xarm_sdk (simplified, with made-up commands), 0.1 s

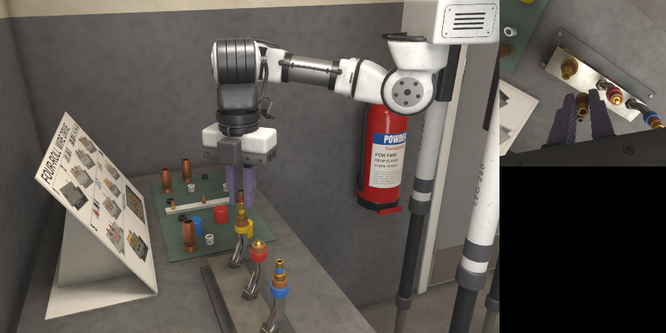R 585 268 189, 0 0 -100, -93 38 0, 16. Base. Camera 534 868 494, 5 -92 -38, -100 -5 -3
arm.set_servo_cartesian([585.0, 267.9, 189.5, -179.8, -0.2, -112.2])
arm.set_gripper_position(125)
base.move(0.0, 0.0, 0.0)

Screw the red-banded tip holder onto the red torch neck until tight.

arm.set_servo_cartesian([563.0, 309.3, 177.5, -179.8, -0.2, -104.7])
arm.set_gripper_position(74)
